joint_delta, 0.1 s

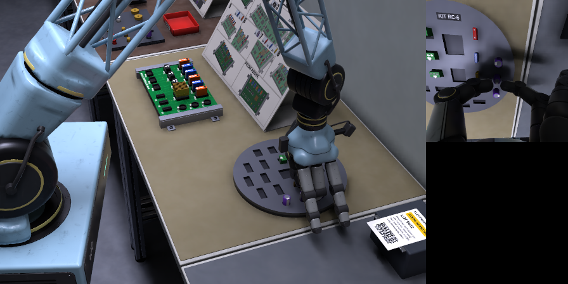R joints -20 39 9 117 -17 25 117, 572 257 42, 1 -3 -100, 27 -96 3, 13, tips 0 -19 158, 30 124 157, 0 17 160, -30 122 159. Torso joints 580. Camera 346 -684 919, 2 79 -62, 100 -3 0

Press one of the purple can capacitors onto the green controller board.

R497505497499499495501501t500500500i500500500m500500500r500503497
